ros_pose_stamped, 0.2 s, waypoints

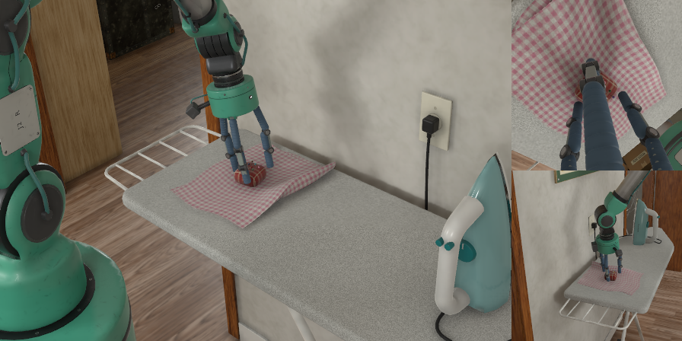R 621 108 914, 0 -22 -97, 8 -97 22, 73. Camera -362 -940 1845, 58 61 -55, 70 -71 -6
pose: {position: {x: 0.6205, y: 0.1082, z: 0.9141}, orientation: {x: 0.993, y: 0.042, z: -0.005, w: 0.112}}
gripper: {position: 0.0731}

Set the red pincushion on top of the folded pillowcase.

pose: {position: {x: 0.6208, y: 0.1142, z: 0.9407}, orientation: {x: 0.993, y: 0.042, z: -0.004, w: 0.112}}
gripper: {position: 0.0791}
